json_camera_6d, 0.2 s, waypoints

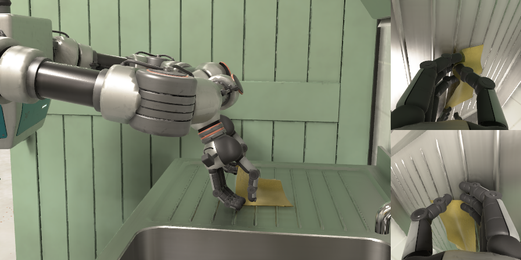R 109 152 1173, 44 90 -1, -84 42 35, 14, tips 0 -17 145, 23 15 147, 0 15 147, -23 15 146. L 107 96 1379, 48 86 17, 88 -46 -12, 0, tips 0 8 145, 23 2 144, 0 -9 149, -23 2 144. Base. Camera 380, 1 -98 -18
{"right": {"position": [0.109, 0.152, 1.173], "rotation": [-0.319, 0.149, -0.936, -0.838, 0.418, 0.352], "gripper": 0.014, "thumb": [0.000, -0.017, 0.145], "index": [0.023, 0.015, 0.147], "middle": [0.000, 0.015, 0.147], "ring": [-0.023, 0.015, 0.146]}, "left": {"position": [0.107, 0.096, 1.379], "rotation": [0.030, -0.209, 0.978, 0.879, -0.460, -0.125], "gripper": 0.000, "thumb": [0.000, 0.008, 0.145], "index": [0.023, 0.002, 0.144], "middle": [0.000, -0.009, 0.149], "ring": [-0.023, 0.002, 0.144]}, "base": [0.000, 0.000, 0.000]}

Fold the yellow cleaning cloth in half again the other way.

{"right": {"position": [0.110, 0.155, 1.172], "rotation": [-0.318, 0.142, -0.937, -0.839, 0.418, 0.348], "gripper": 0.015, "thumb": [0.000, -0.017, 0.145], "index": [0.023, 0.015, 0.147], "middle": [0.000, 0.016, 0.147], "ring": [-0.023, 0.025, 0.149]}, "left": {"position": [0.107, 0.101, 1.381], "rotation": [0.026, -0.180, 0.983, 0.877, -0.468, -0.109], "gripper": 0.000, "thumb": [0.000, -0.004, 0.139], "index": [0.023, 0.002, 0.145], "middle": [0.000, 0.004, 0.143], "ring": [-0.023, 0.003, 0.145]}, "base": [0.000, 0.000, -0.001]}
